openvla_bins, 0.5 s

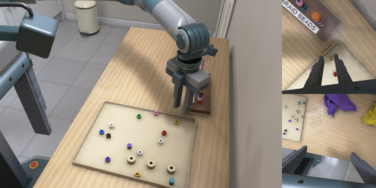R -161 95 319, 0 74 68, -18 66 -72, 128. L 134 45 820, 0 73 68, 63 53 -57, 30. Base. Camera 655, 0 -74 -68

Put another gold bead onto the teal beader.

128 128 128 128 128 128 255 123 136 129 127 124 125 59 128 128 128
